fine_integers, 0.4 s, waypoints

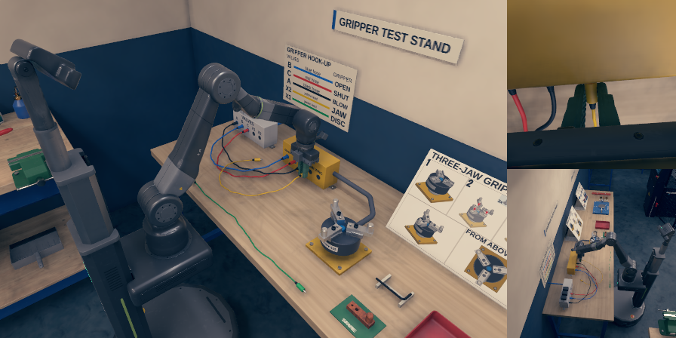R 609 -99 916, -1 0 -100, 0 -100 0, 13. Base. Camera -210 -913 1764, 47 66 -59, 81 -59 -2
60875,-9905,91550,31406,47,-121,1252,0,0,0

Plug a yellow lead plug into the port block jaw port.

61961,-9779,91039,31406,47,-124,0,-11,0,-1
